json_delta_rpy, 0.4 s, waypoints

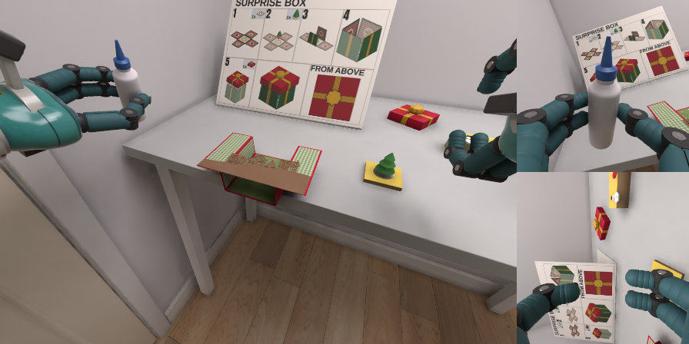R 447 -262 145, 88 -28 -39, -37 12 -92, 42, tips 0 -30 129, 12 29 131, -12 29 130. L 508 185 150, 90 -42 -9, -42 -84 -34, 25, tips 0 22 145, 12 -20 147, -12 -21 146. Base. Head 0 38. Camera 194 0 252, 79 0 -62, 0 -100 0

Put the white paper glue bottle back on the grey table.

{"right": {"position": {"x": 18.1, "y": -51.2, "z": 2.7}, "rotation": {"roll": 3.5, "pitch": 10.5, "yaw": -1.7}, "thumb": {"thumb_x": 0.0, "thumb_y": 0.1, "thumb_z": -0.4}, "index": {"index_x": 0.0, "index_y": -0.4, "index_z": 0.1}, "middle": {"middle_x": 0.0, "middle_y": 0.2, "middle_z": 0.3}}, "left": {"position": {"x": 0.0, "y": 0.0, "z": 0.1}, "grip": 0.08, "thumb": {"thumb_x": 0.0, "thumb_y": -5.5, "thumb_z": -2.0}, "index": {"index_x": 0.0, "index_y": 5.8, "index_z": -2.1}, "middle": {"middle_x": 0.0, "middle_y": 3.4, "middle_z": -1.0}}, "base": {"forward": 0.0, "left": -0.1, "turn_left": 0.0}}
